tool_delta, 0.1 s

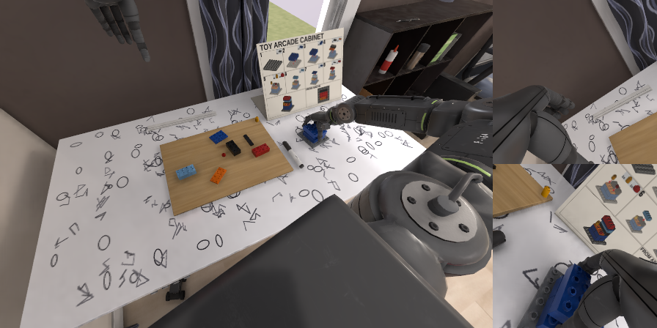R 270 535 540, 0 100 0, -44 0 90, 81, tips 12 -9 104, 20 88 105, 6 88 105, -8 34 55, -18 33 50. L -213 158 397, 0 100 0, 55 0 -84, 81, tips 13 10 103, 18 -89 104, 3 -90 105, -11 -90 102, -24 -88 86. Base. Head -33 55. Camera 1279, 0 82 58, 100 0 0

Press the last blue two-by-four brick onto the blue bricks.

R501502495500500496500t500500500i500500500m500499500r500500500l500500499 L500500500
